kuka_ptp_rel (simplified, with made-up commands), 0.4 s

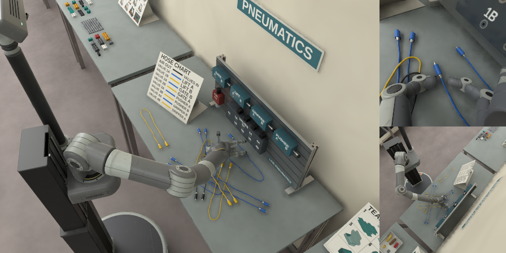R joints 35 93 54 86 -55 15 28, 701 213 10, 30 64 -71, 94 -30 13, 22, tips 0 -23 157, 30 125 157, 0 22 160, -30 125 157. Torso joints 953. Base. Camera 299 -835 1515, 13 63 -76, 97 -24 -2

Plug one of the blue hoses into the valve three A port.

PTP_REL {A1 -1.96, A2 -0.76, A3 -0.93, A4 0.02, A5 0.69, A6 -1.64, A7 2.01}
GRIP(23.3)
SET_thumb({thumb_x 0.0, thumb_y -0.5, thumb_z 1.1})
